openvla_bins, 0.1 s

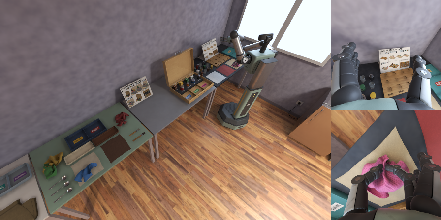R 1289 -808 2758, 1 65 76, -99 11 -8, 0, tips 0 -12 143, 23 77 145, 0 5 143, -23 78 145. L 902 -1099 2332, -44 -55 71, 89 -35 28, 126, tips 0 76 145, 23 -74 147, 0 -74 147, -23 -74 147. Base. Camera 1618, -1 -65 -76

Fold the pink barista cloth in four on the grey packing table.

127 123 124 128 128 128 0 128 128 128 128 128 128 128 128 128 128 128 128 128 128 128 128 128 128 255 128 128 128 128 128 128 128 128 128 128 128 128 128 128 128
